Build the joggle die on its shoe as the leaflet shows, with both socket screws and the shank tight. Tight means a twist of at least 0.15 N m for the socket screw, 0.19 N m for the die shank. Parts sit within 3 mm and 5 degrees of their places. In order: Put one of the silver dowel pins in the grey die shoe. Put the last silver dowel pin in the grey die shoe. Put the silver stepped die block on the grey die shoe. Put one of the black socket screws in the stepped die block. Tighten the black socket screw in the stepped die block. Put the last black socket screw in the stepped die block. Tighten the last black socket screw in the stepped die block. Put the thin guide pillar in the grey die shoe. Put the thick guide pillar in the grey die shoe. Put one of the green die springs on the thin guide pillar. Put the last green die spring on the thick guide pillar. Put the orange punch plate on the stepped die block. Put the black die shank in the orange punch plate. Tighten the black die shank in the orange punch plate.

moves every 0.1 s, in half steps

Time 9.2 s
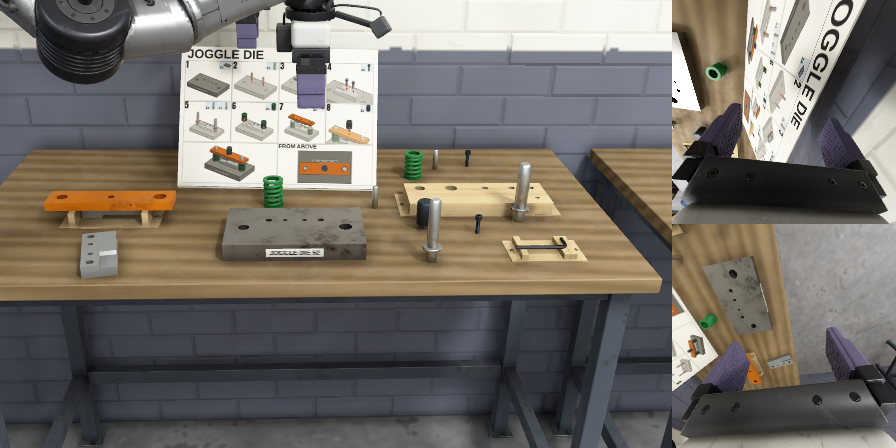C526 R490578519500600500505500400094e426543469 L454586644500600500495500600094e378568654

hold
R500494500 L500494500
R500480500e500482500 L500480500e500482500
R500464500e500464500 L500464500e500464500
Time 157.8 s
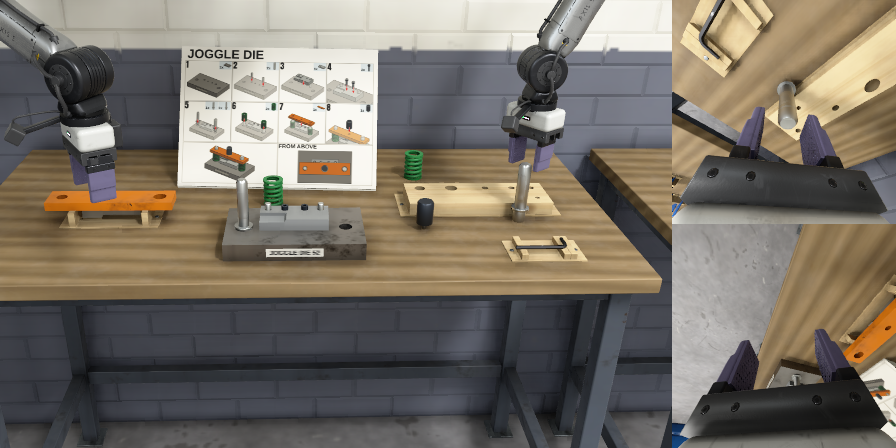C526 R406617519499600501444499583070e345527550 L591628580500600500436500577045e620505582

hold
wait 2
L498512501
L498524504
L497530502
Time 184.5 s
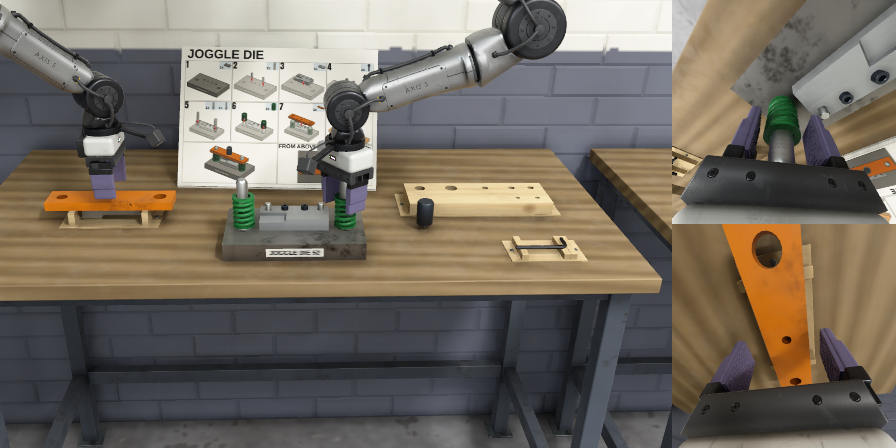C526 R393642578501600498504498400080e350537541 L504639555500600500436500577052e578559563

hold
hold
hold
R500512497 L500474500500498500500
R502526496 L504446502500494500500
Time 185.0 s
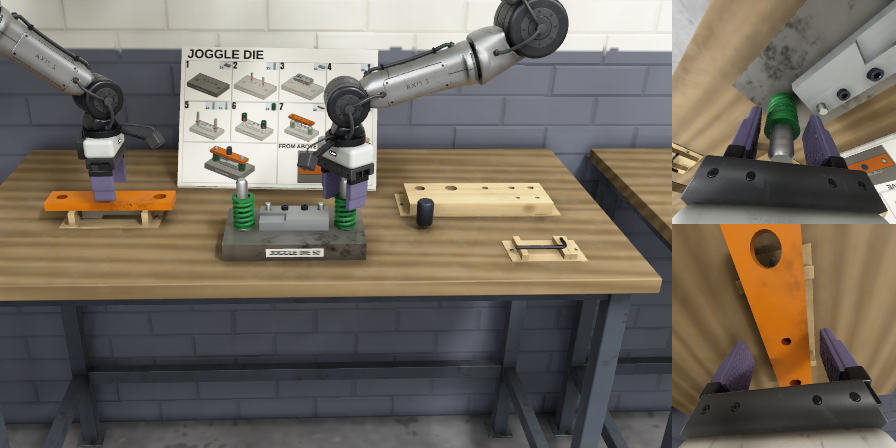C526 R393644578501600498504498400080e350538542 L504635555500600500436500576052e579559563

R504532495 L520424510500476500500
R502532496501500502500e518520497 L540416517500456500505
R499528496e515518494 L555434524500436500500
R500522493500500500460 L565460524500422500500
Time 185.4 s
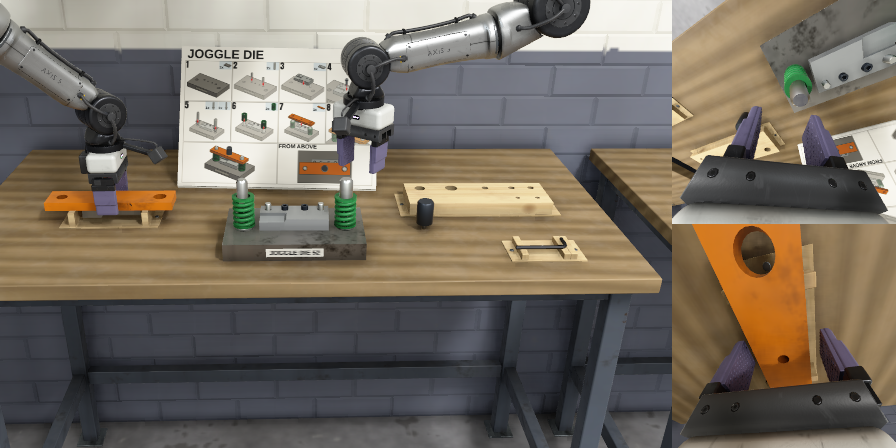C526 R394650577501600498504498400080e354542541 L513620559500600500412500548052e589552572

R496512495500498500460 L569480529500416500500
R499504498500500500460 L570492530500416500505
L569502529500418500505
R500498500500500500460 L569514529500418500505
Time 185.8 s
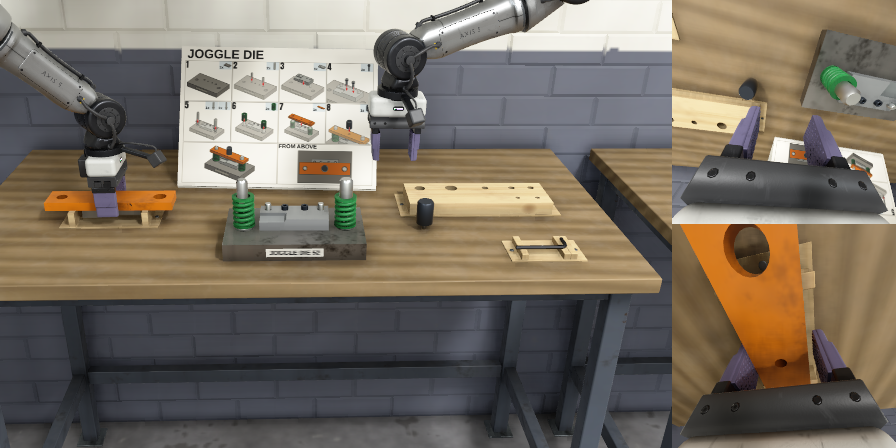C526 R393651577501600499504499400061e354542541 L528619565499600500401499489057e598541586

R500498500500500500460 L570532527499418498500
R501500494498500501460 L570550523499422498497
R501500494498500501490 L556570515500438500500
R501500494498500501490 L541582512500458500500
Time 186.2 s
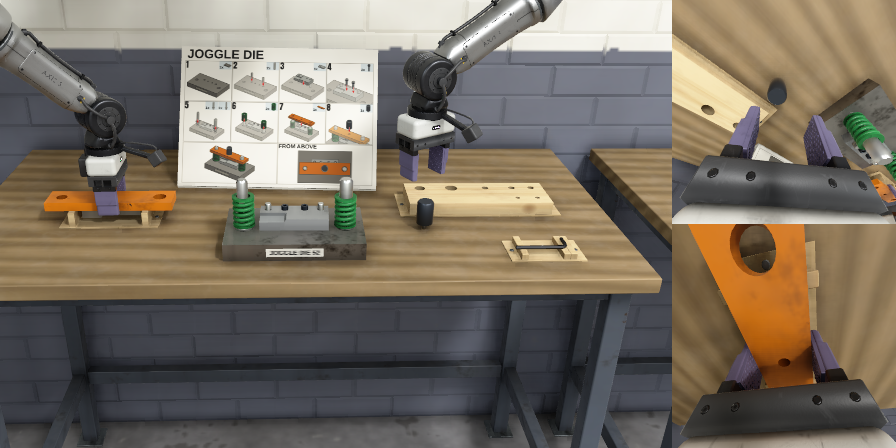C526 R393651577501600499504499400056e354542541 L541631570500600500419500441054e601534594

R501500494498500501490 L521572504500478500500
L510552503
L503528498
L502510499
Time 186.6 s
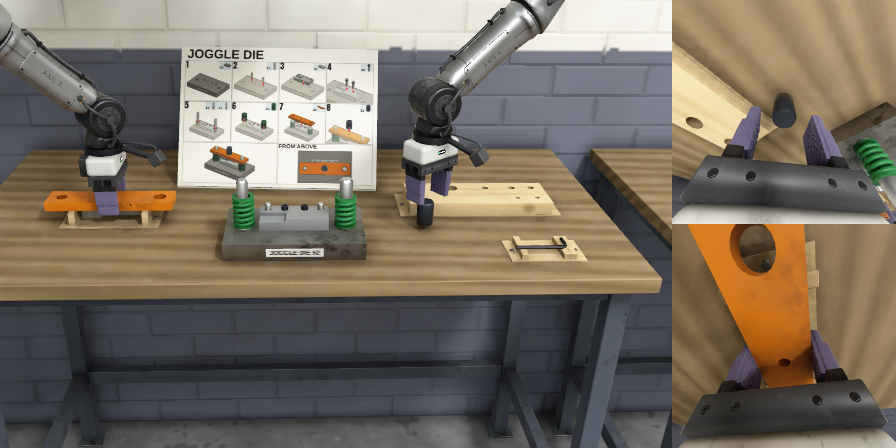C526 R393651577501600499504499400056e354542542 L543641570500600500423500436054e598538594

L499500498500500500500
hold
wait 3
R501486494
R501474494
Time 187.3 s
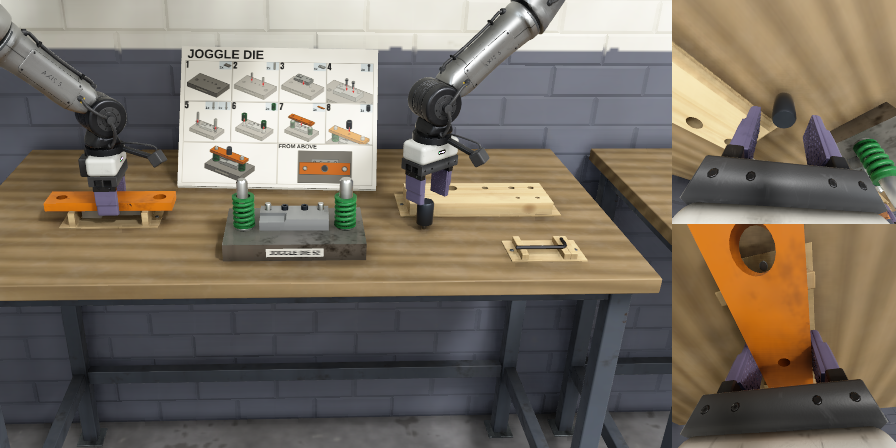C526 R394650576500600498504498400056e354542541 L543641570500600500423500436054e597539594

R499468498
R496466508
R495464506
hold
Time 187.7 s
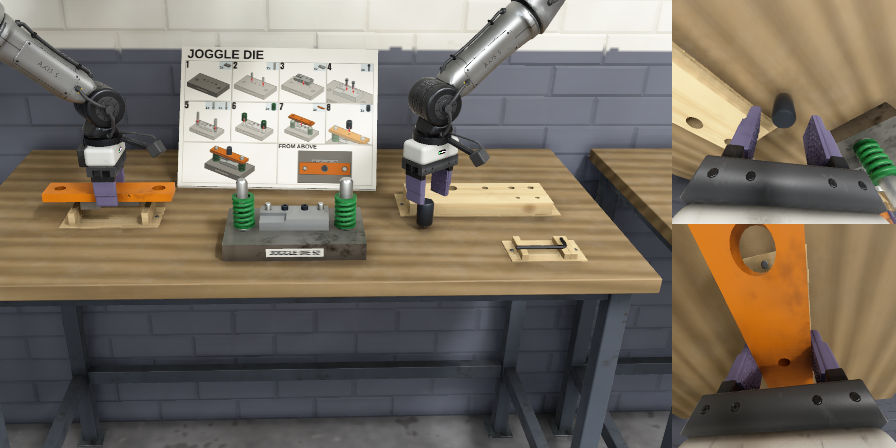C526 R394645576500600498504498400056e352540541 L543641570500600500423500436054e597538594

R498484501
hold
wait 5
R497490502
hold
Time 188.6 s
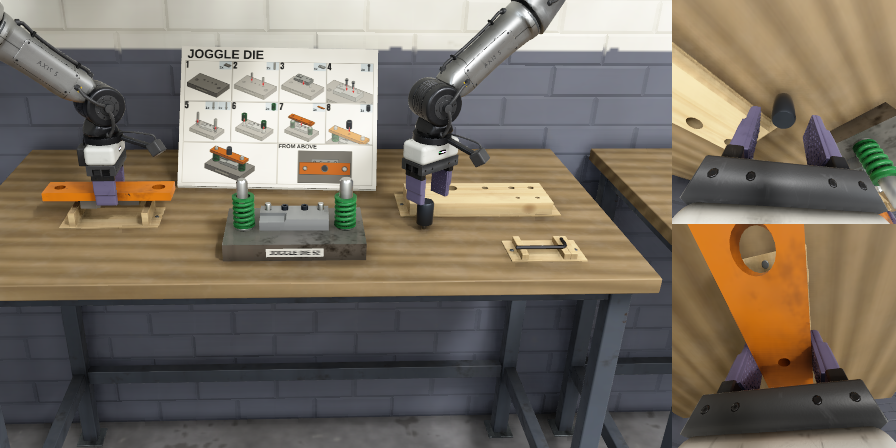C526 R394646576500600498504498400056e351539541 L543641570500600500423500436054e597538594

hold
hold
R497466502
R495442504
R495416504
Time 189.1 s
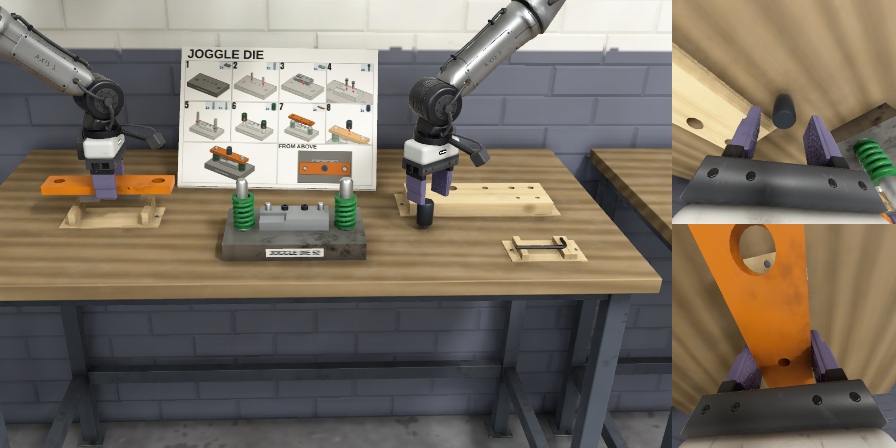C526 R393641577500600498504498400056e349537540 L543641570500600500423500436054e597538594

R504402502
R526400495
R549410486e488486484
R576434478e508512491
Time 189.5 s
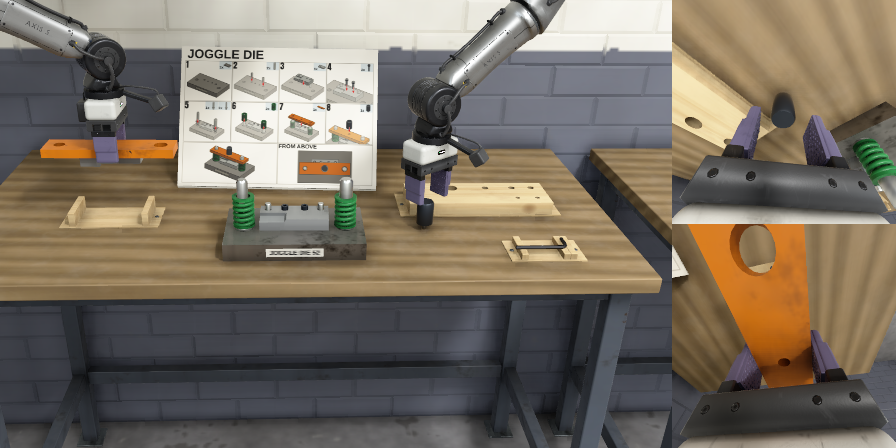C526 R398622575500600498504498400056e343530537 L543641570500600500423500436054e597539594

R594456472e524530505
R604476475e538546517
R604488475500500497500e547554520
R604490475e553556518
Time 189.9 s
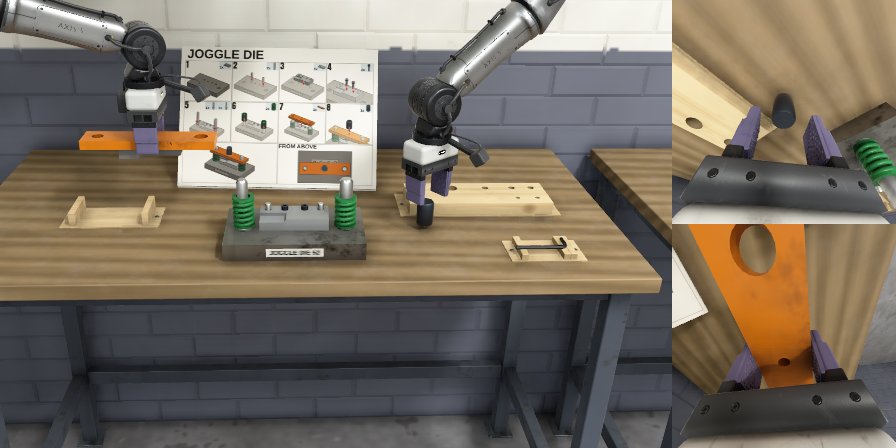C526 R419618570500600498505498400056e351539539 L543641570500600500423500436054e597539594

R601486475502500499500e559554519
R601484475e563554518
R601486472e568552514
R602488473
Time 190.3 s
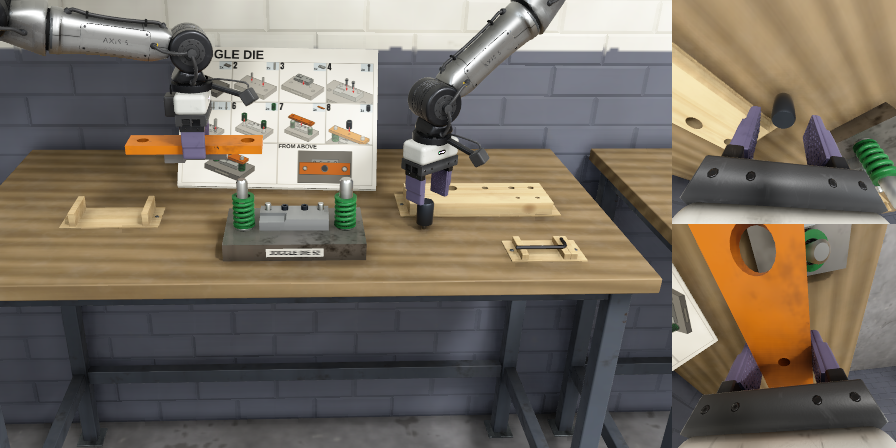C526 R441617564500600499505499400056e364551542 L543641570500600500423500436054e597539594

R604488475
R602490476
R600490477
R600486477500500497500
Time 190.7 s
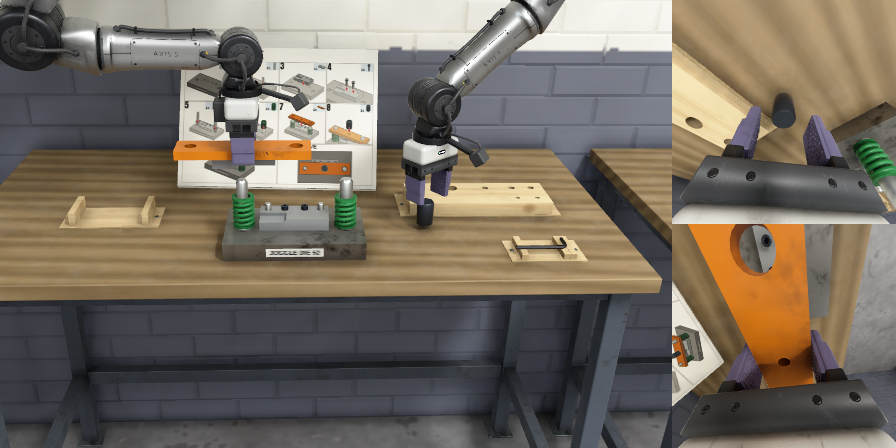C526 R462618559500600499505499400056e382561545 L543641570500600500423500436054e597538594

R599486479
R583496481
R561508485
R530516490
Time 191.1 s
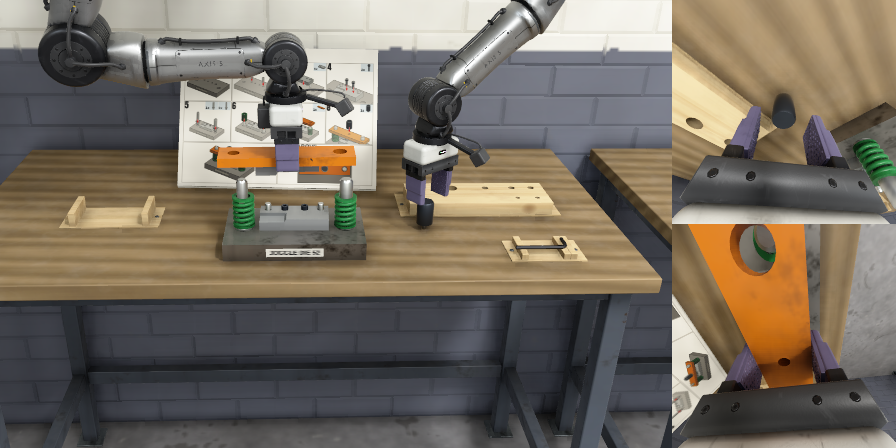C526 R480619555501600499505499400056e398567546 L543641570500600500423500436054e597538594

R509518496
R499508498
hold
hold
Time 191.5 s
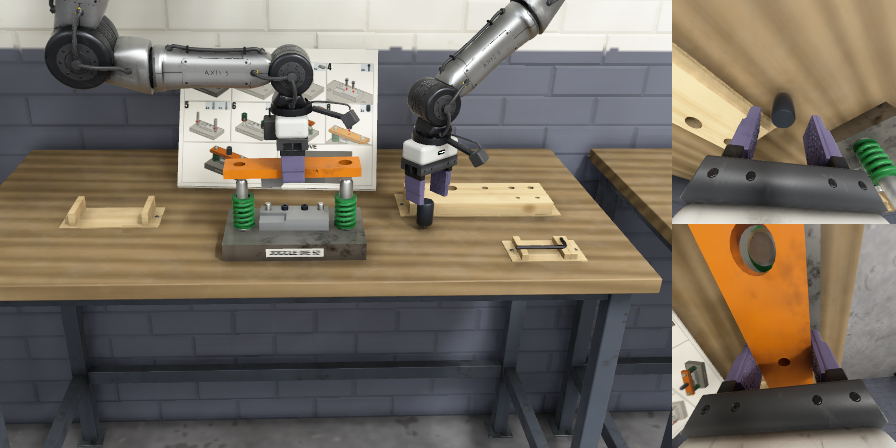C526 R481623554502600499505499400056e400567545 L543641570500600500423500436054e597538594

hold
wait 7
R503488500
R504488499
hold
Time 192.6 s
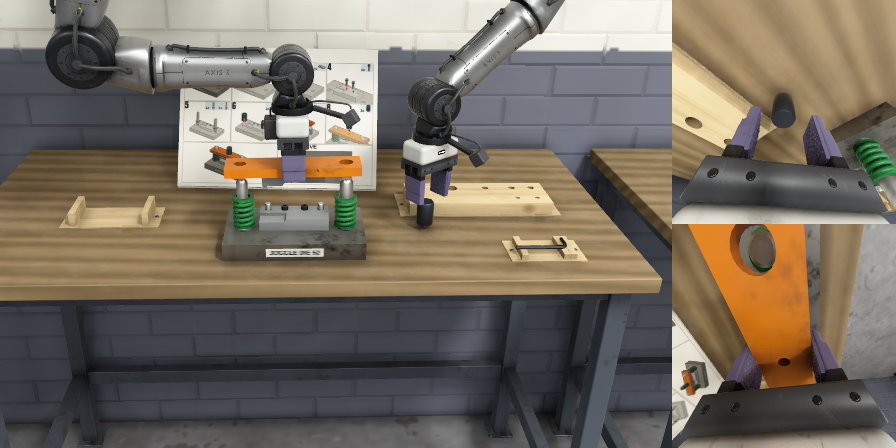C526 R482623554501600499505499400056e400567545 L543641570500600500423500436054e597538594

hold
hold
R500490500
R502494499500500503500e505502494
R502498499
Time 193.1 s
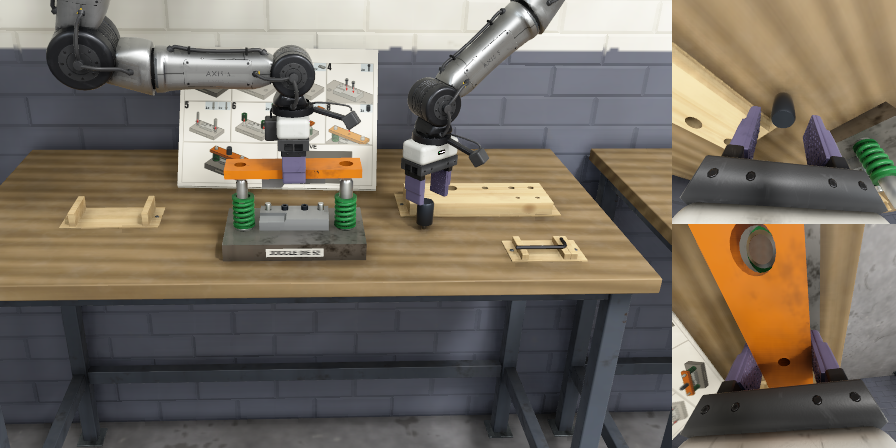C526 R482624554500600499505499400056e401568544 L543641570500600500423500436054e597538594

R504500499
R504500499501500502500
R504500499
R503498498
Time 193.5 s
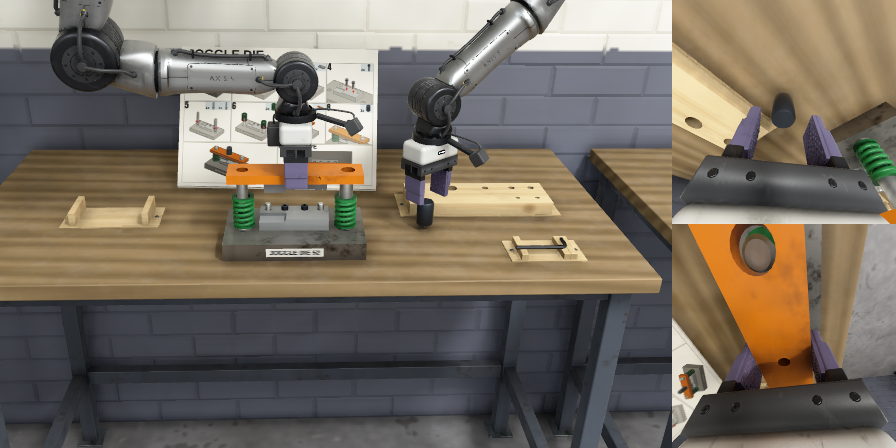C526 R483627554500600500505500400056e402568544 L543641570500600500423500436054e597538594

R500500500
R500500500
R500500500
R502502499
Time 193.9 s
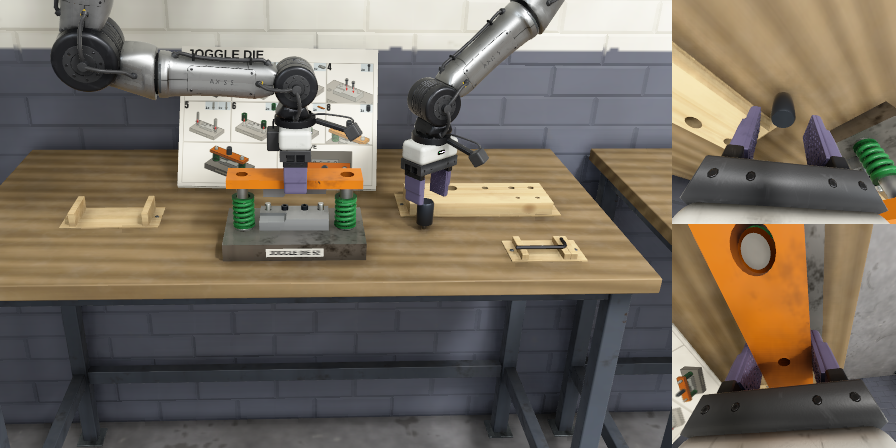C526 R482629554499600500505500400056e403568544 L543641570500600500423500436054e597538594

R503502498 L502500499
R502500499
R502500499
R502500499
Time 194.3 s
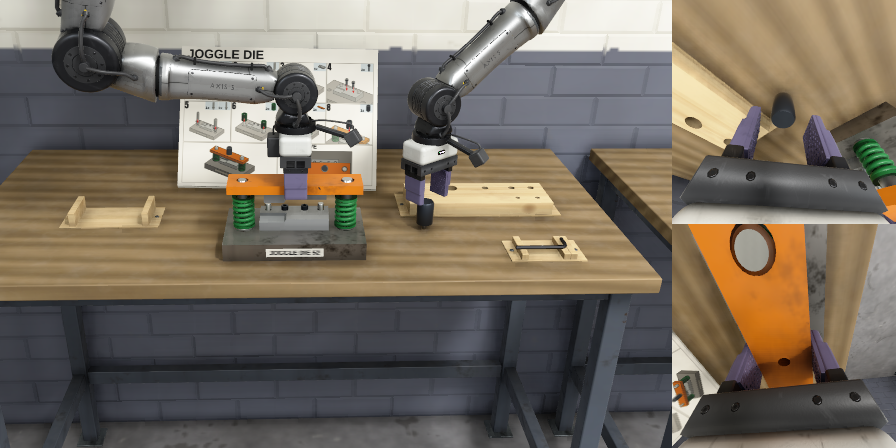C526 R482632554500600500505500400056e403568544 L543641570500600500423500436054e597538594

R502500499
R502500499
R502500499
R502500499
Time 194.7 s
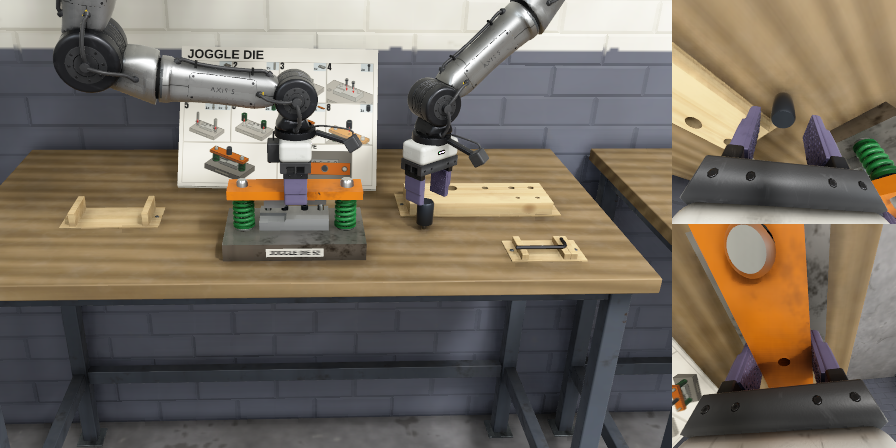C526 R482634554500600500505500400056e404568543 L543641570500600500423500436054e597538594

R503500498
R503498498
R503498498
R503502498
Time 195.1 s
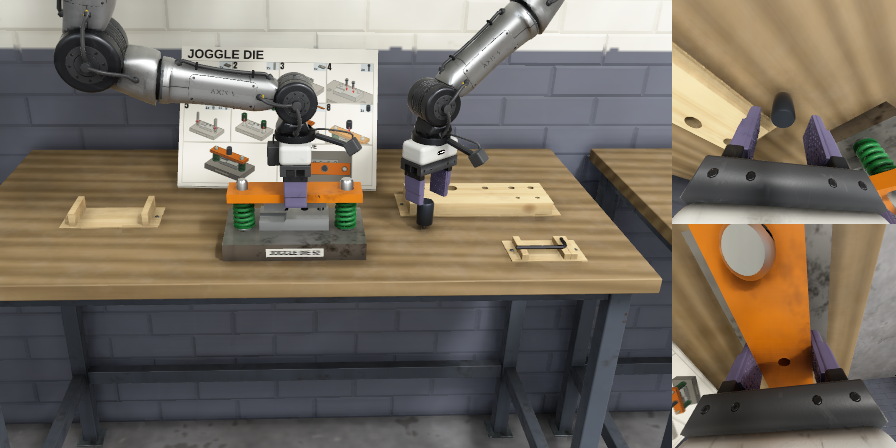C526 R482635554500600500504500400056e404568543 L543641570500600500423500436054e597538594

hold
hold
R503488500500500500500
hold
hold
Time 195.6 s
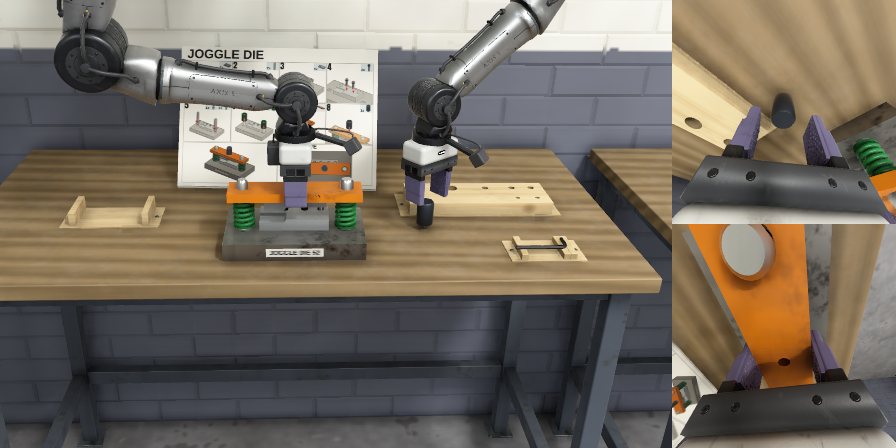C526 R482635554500600500504500400056e404569544 L543641570500600500423500436054e597539594

hold
R502488499
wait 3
R502490499500500500514
R500500500500500500512
hold
hold
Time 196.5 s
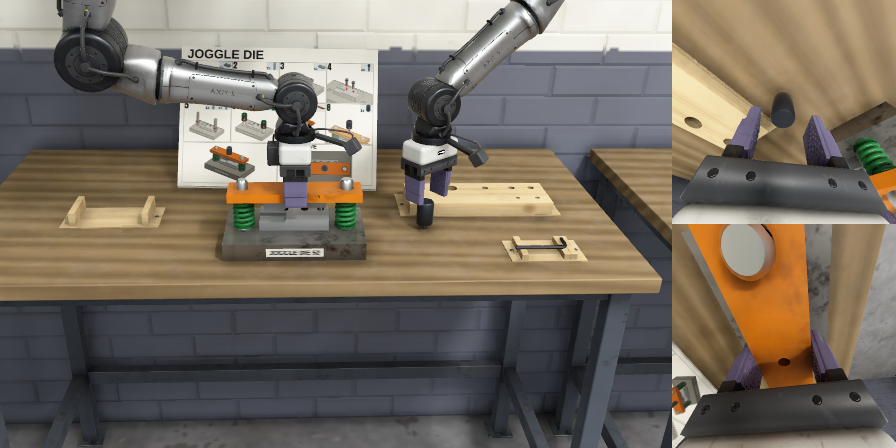C526 R482635554500600500504500400056e404568544 L543641570500600500423500436054e597538594

hold
R497502500
hold
hold
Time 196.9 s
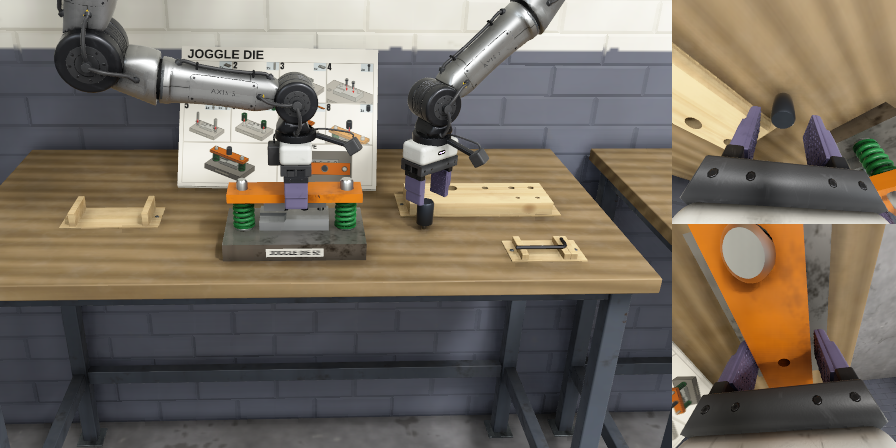C526 R483635554500600500504500400068e404568544 L543641570500600500423500436054e597539594

hold
hold
hold
R497500500
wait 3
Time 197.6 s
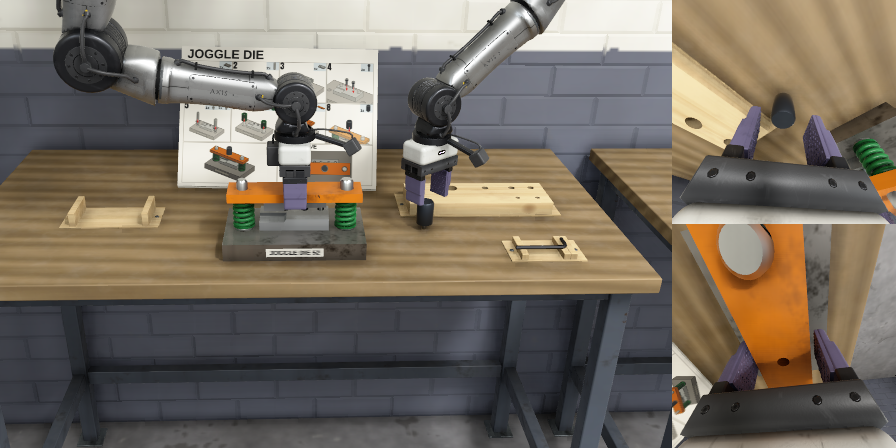C526 R482635554500600500504500400068e404568544 L543641570500600500423500436054e597538594

R500480500 L497514502
R499456498 L494528502
R495430486 L494532502
R492418469 L500530503
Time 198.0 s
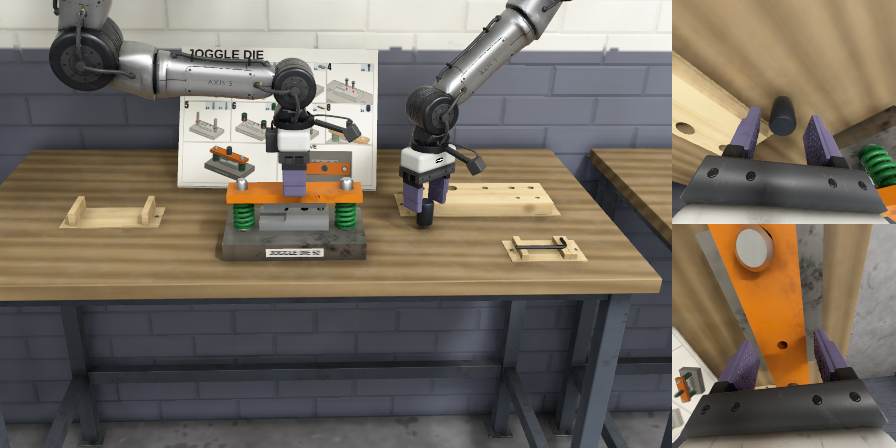C526 R482627553500600500504500400068e401568544 L542645571500600500423500436054e595541593

R483434440 L500526503
R475464416 L500520503500500500460
R470486400 L498512501500500500460
R469496398 L502504499500500500460
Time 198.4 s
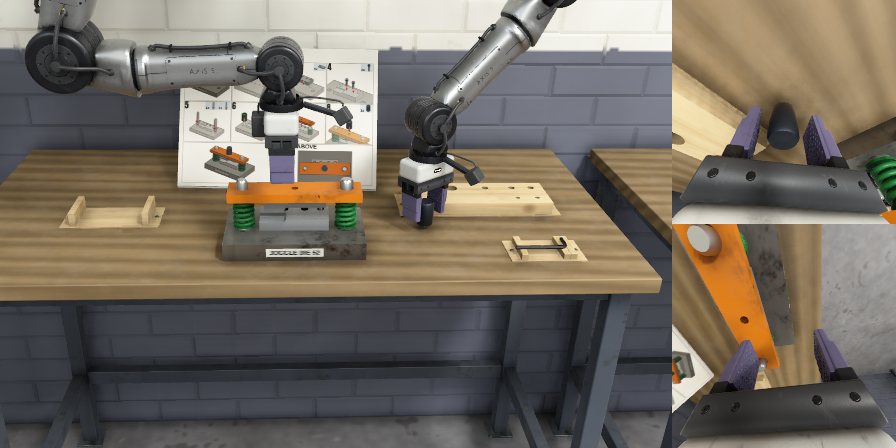C526 R477617537500600500504500400068e395567536 L542650571500600500423500436053e593544593

R464500402
R460502400 L500500500500500500460
R461502397497500500500 L500500500500500500465
R461500397
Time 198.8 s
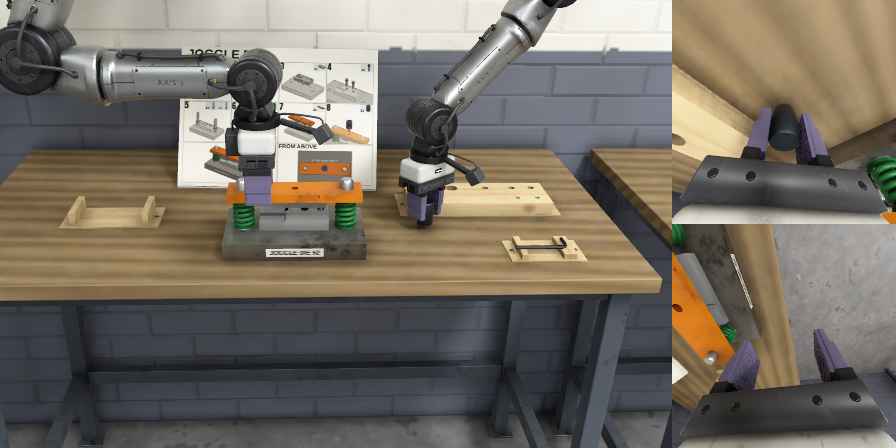C526 R469617516500600499504499400068e388565523 L542650571500600500423500436031e593543593

R462498399
R465498404
R475498424
R483498448
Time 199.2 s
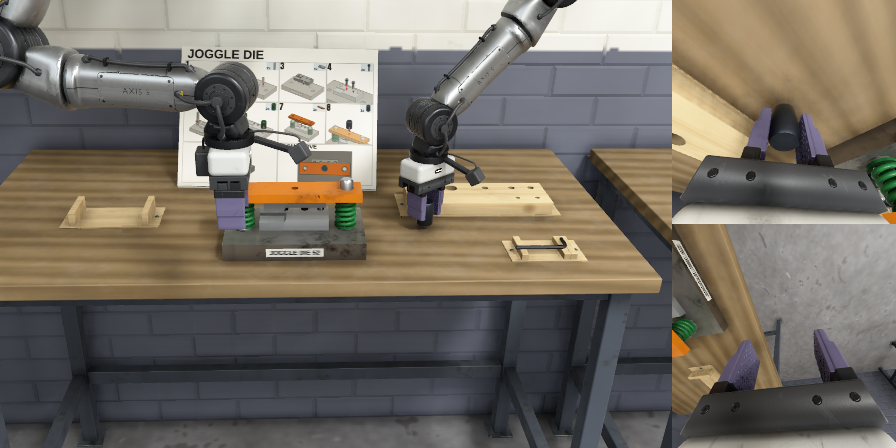C526 R462617496500600499504499400068e382562512 L542650571500600500423500436031e593543593

R492500473
hold
R500500500
hold
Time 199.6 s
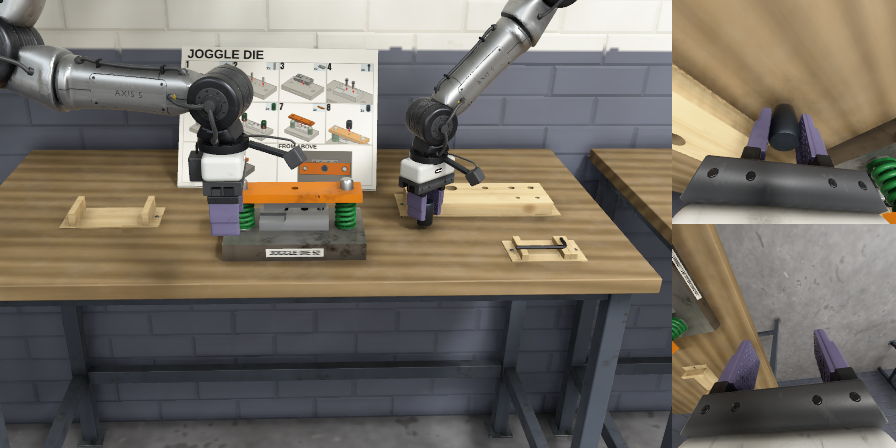C526 R461617493500600499504499400068e381561511 L542650571500600500423500436031e593543593

L500494500
L500472500
L501442502
L501412502
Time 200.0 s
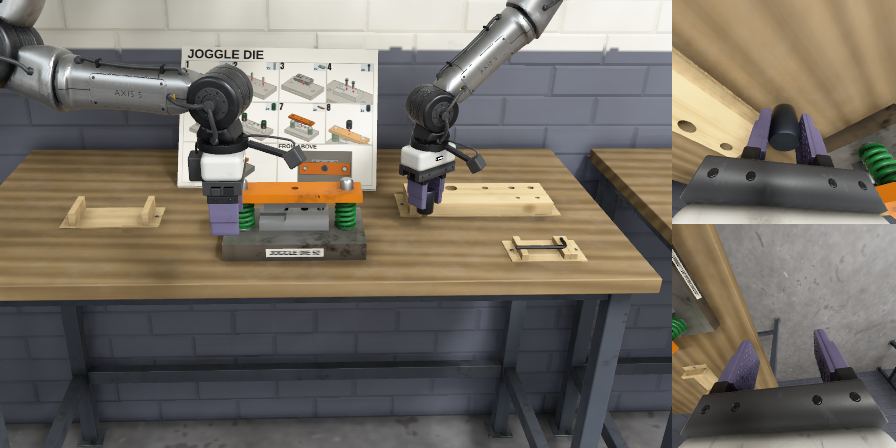C526 R461617493500600499504499400068e381561511 L542642571500600500423500436031e596540594

R500500500 L496394498500496500500
L481392492500480500500
L465402486500460500500
L441426481500438500500
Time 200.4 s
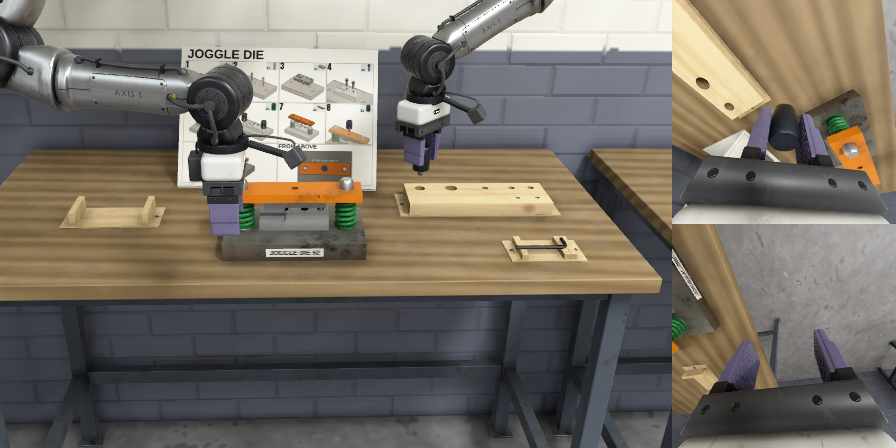C526 R461617493500600499504499400068e381561511 L537620569500600500438500422031e601532597

L428452477500422500500
L419474478500414500500
L420486483500414500500
L421494484500414500500
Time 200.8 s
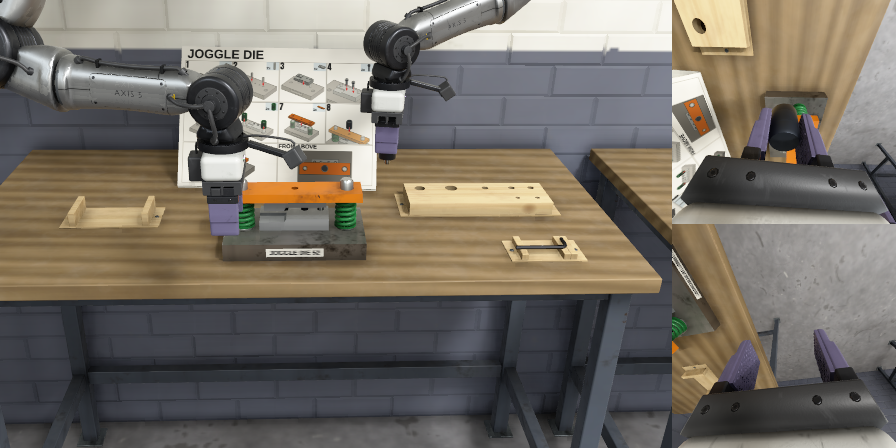C526 R461617493500600499504499400068e381561511 L520615565500600500496500400031e589541604

L423498480500414500500
L425498476500414500500
L422496476500414500500
L423496477500414500500
